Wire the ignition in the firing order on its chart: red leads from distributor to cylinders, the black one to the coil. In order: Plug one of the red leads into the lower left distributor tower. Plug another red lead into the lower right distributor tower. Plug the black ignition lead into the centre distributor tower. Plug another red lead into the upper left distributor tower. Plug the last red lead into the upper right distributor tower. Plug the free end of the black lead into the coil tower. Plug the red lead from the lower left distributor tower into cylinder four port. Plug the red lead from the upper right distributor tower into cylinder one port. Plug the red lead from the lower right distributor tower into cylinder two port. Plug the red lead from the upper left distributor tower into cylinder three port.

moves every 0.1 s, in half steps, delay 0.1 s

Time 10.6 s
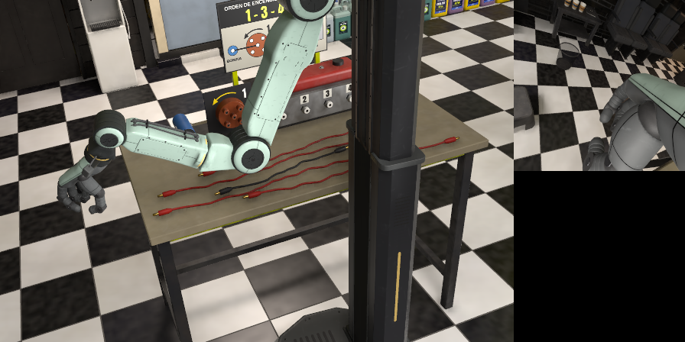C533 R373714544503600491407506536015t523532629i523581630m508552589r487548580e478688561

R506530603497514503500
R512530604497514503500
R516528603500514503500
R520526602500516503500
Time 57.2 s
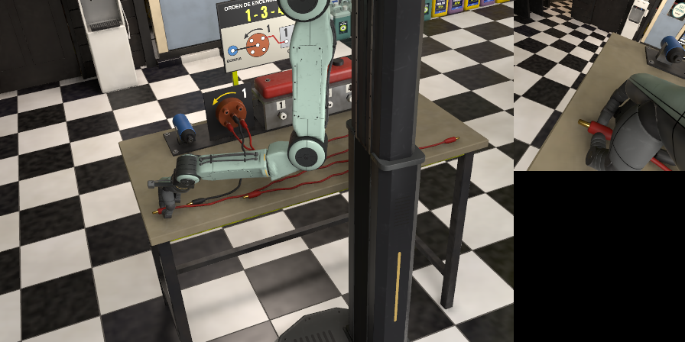C533 R403765607472596491470500595003t523540628i525571630m508554576r487551567e516696571

R514424520497512500500
R527442537496522498500
R539470551496530498500
R543482560494534499500
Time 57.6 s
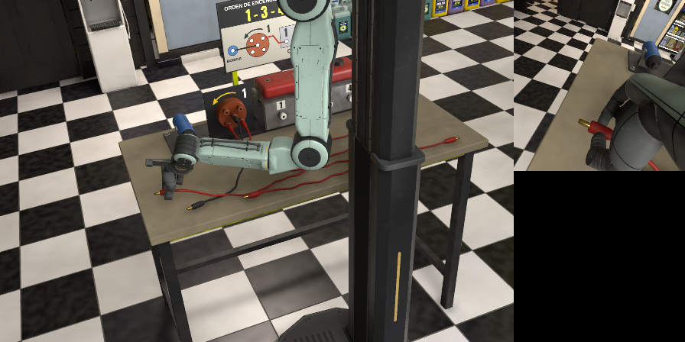C533 R409753615471595493485503599003t522540628i524571630m508554575r487551567e518696570

R545482562493534498500
R546480560493536498500
R547480558496536498500
R545480556496534498500
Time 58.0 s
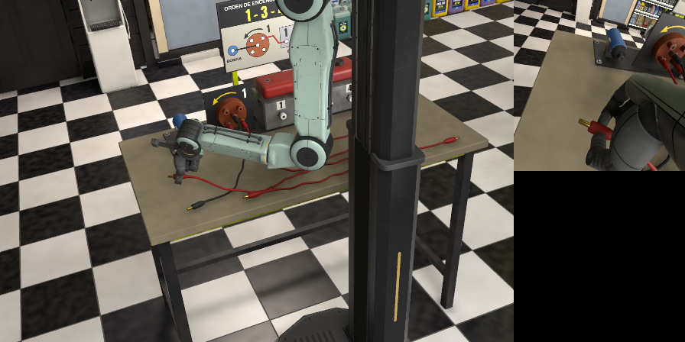C533 R418749627470595495509508599003t522540628i524571630m508554575r487551567e518696570

R544480557496534498500
R543480560494536499500
R543480560493536498500
R545480559495534497500
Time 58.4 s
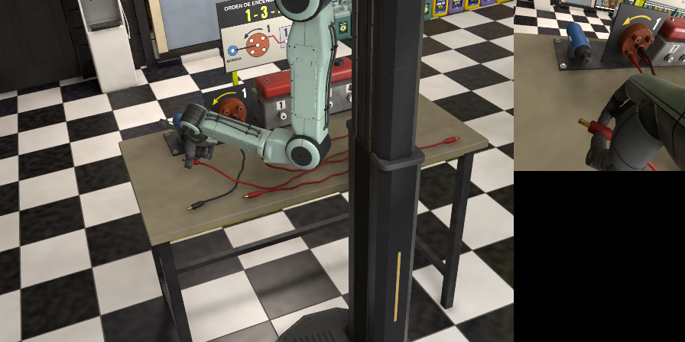C533 R429744641469595499538513592003t522540628i524571630m508554575r487551567e515696572

R547482558496534498500
R545482559496534498500
R546480560495536497500
R543480560495536497500
